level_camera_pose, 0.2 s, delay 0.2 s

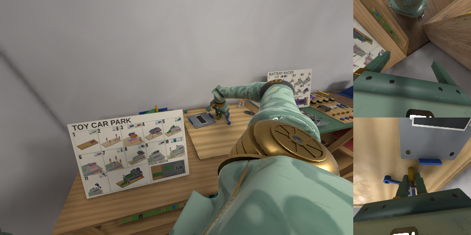R 298 500 653, 26 94 22, -64 0 77, 18. L -320 279 -24, 1 100 0, -58 1 -81, 110. Base. Head -54 39. Camera 543, 0 62 78, 100 0 0
R575625413526594522436500577018 L420570244501600500442501419110 B500500500 E500500

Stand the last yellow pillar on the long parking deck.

R566613414526594522434500575000
